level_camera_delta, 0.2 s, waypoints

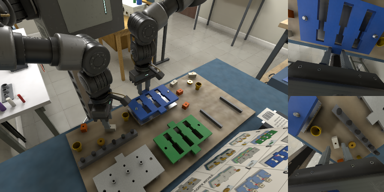R -139 486 351, 0 100 0, -1 0 -100, 35. L -4 486 521, 0 100 3, -82 2 -57, 29. Camera 554, 0 71 71, 100 1 0

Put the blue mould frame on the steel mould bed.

R500500500 L500505500496500499471
